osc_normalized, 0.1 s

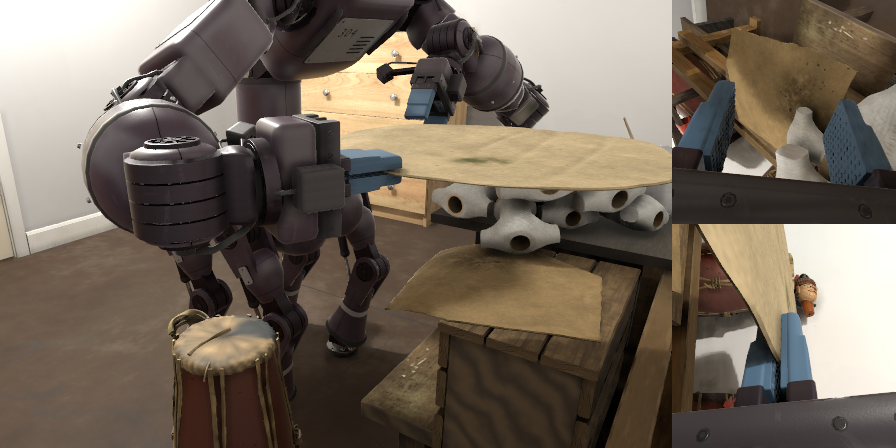R 708 -600 792, 48 88 1, -1 -1 100, 2. L 540 -175 761, 7 -66 -75, -1 75 -66, 64. Camera 945 -997 899, -55 77 -33, 81 58 0

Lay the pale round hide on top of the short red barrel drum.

[-0.074, -0.019, 0.051, 0.005, -0.002, 0.025, 0.99, 0.032, -0.050, 0.045, -0.104, -0.005, 0.009, -0.24]
